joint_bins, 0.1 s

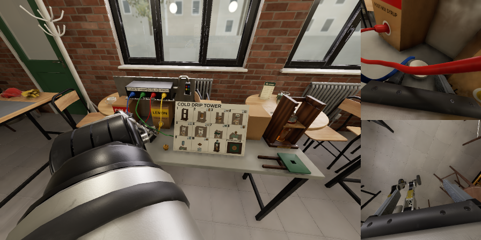R joints -14 120 19 127 115 -76 42, 325 -301 325, 0 0 -100, 0 -100 0, 110. L joints 4 66 -57 45 -5 -46 -31, 206 818 19, 8 93 -35, 100 -6 5, 65. Torso joints 478. Base. Head 60 35. Camera 84 76 588, 41 71 -58, 87 -50 0

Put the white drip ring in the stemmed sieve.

128 128 128 128 128 128 128 255 132 125 128 122 131 128 122 150 128 128 128 128 128 128
